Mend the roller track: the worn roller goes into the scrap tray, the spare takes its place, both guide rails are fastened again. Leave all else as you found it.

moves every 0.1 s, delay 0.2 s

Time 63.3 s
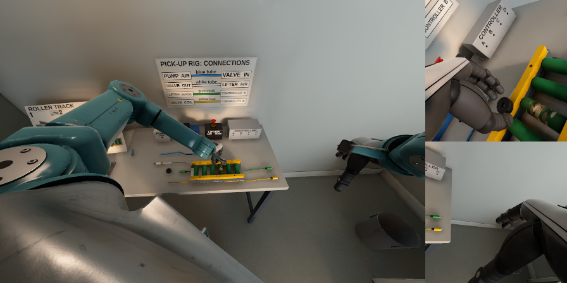C547 R584581299500600500557500582096t515488623i521606624m504606625e614563229 L505648357499600500444499417034t515478624i524429625m506429625e435554337 E535547

L501500499500556499500
L502498501500552499500e531475508
L501498501500548500500e531489506
L499500500499548501500e524504502
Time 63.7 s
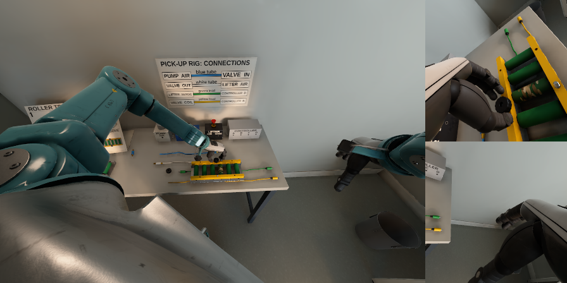C547 R584581299500600500557500582096t515488623i521606624m504606625e614563229 L506648357501600501401501484034t515478624i524429625m506429625e439545339 E535547

L499500500499552501500e521520500
L499501500500555501500e523530497
L498503500500555501500e533535494
L499503500499543501500
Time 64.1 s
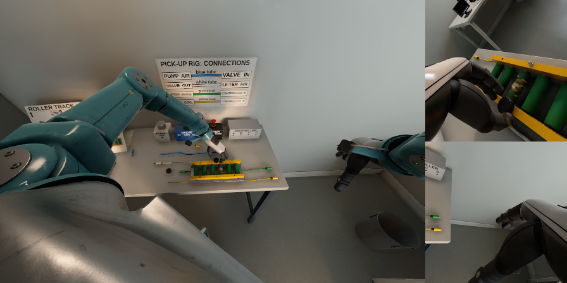C547 R584581299500600500557500582096t515488623i521606624m504606625e615563229 L505648357501600501418500557034t515478624i524429625m506429625e449551339 E535547

L501502499499521501500
hold
L500500500
hold
